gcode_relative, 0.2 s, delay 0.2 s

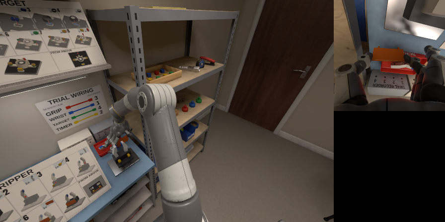R 700 -14 77, 19 6 -98, -25 97 1, 81, tips 0 -56 176, 30 99 175, 0 48 178, -30 103 173. Base. Camera 11 104 771, 65 -48 -59, -59 -80 0

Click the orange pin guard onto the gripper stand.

G91 G1 X-11.9 Y3.6 Z52.7 A0.4 B-1.8 C-1.1 S65.7
M100 (index) 0.0 -1.7 0.7
